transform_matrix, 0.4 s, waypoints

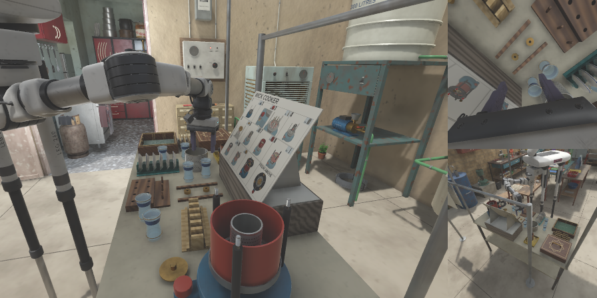R 605 356 170, 0 0 -100, -100 2 0, 66. Base. Camera 885 -407 471, -24 91 -35, 97 26 2
matrix: -0.019 -1.000 0.000 0.605 -1.000 0.019 -0.005 0.356 0.005 0.000 -1.000 0.170; gripper: 0.066
base: 0.000 0.000 0.000

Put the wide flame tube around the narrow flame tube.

matrix: 0.173 -0.985 -0.001 0.529 -0.985 -0.173 0.004 0.482 -0.004 0.000 -1.000 0.129
